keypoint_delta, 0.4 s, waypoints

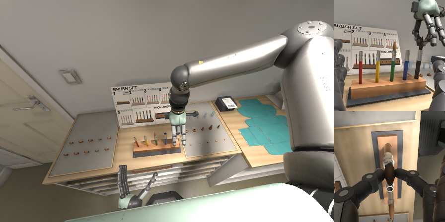R 47 501 319, 0 100 -3, 14 -3 -99, 12, tips 0 -15 145, 23 84 143, 0 15 146, -23 78 145. L -124 538 122, 19 -31 93, 98 0 -20, 126, tips 0 76 145, 23 -74 147, 0 -74 147, -23 -74 147. Base. Head -8 48. Camera 701, 0 74 67, 100 0 0

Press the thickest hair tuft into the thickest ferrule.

R500505500502500489499501512t500508497i500505496m500488495r500500500 L500500500t500500500i500499500m500500500r500500500 B500500500
